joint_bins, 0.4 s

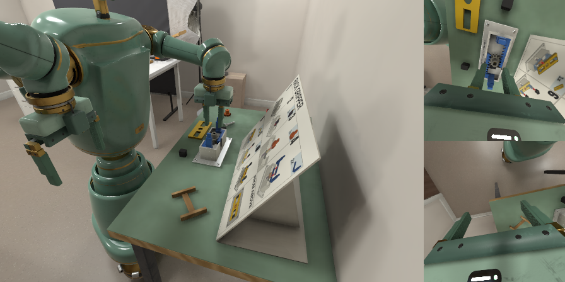R joints 36 132 -26 144 -83 74 -172, 287 -379 973, 0 0 -100, 0 100 0, 110. L joints 90 4 -72 89 127 -135 41, 478 -35 913, 0 0 -100, 100 -1 0, 34. Torso joints 231. Base. Camera 659 -643 1254, -25 80 -55, 96 29 -1

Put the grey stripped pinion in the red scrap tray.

128 128 128 128 128 128 128 255 125 127 128 127 124 129 125 80 128 128 128 128
